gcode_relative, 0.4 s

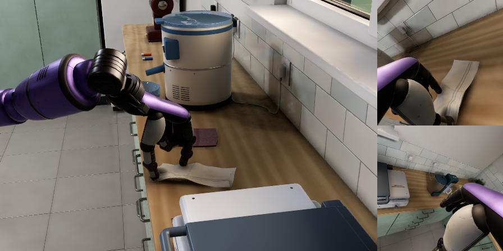R 656 93 1326, 0 0 -100, 100 0 0, 168, tips 26 -19 216, 37 182 218, 7 183 219, -22 184 213, -49 181 180. L 346 857 907, 0 0 -100, -20 -98 0, 48, tips 26 -30 218, 26 -134 219, 11 -76 130, -17 -71 115, -37 -68 104. Camera 1119 -78 1556, -55 73 -40, 81 59 -3

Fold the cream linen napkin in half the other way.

T2 G91 G1 X0.3 Y3.0 Z-0.5 A0.0 B0.0 C0.0 S54.2
T2 M100 (thumb) 1.8 5.4 0.5
T2 M100 (index) 0.0 -5.6 0.8
